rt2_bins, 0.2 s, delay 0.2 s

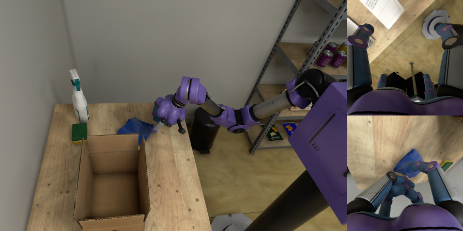R 595 -384 117, 35 -20 -92, 77 -50 40, 0, tips 0 21 147, 30 0 179, 0 -24 106, -30 0 179. L 444 406 299, 0 0 -100, 0 -100 0, 195, tips 0 110 179, 110 0 179, 0 -110 179, -110 0 179. Camera 781 300 940, -24 -64 -73, -97 21 13

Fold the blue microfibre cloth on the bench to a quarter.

0 145 115 115 135 143 114 255 128 128 129 128 128 128 128 128 128 128 128 128 128 128 128 128 128 128 0 128 128 128 128 128 128 128 128 128 128 128 128
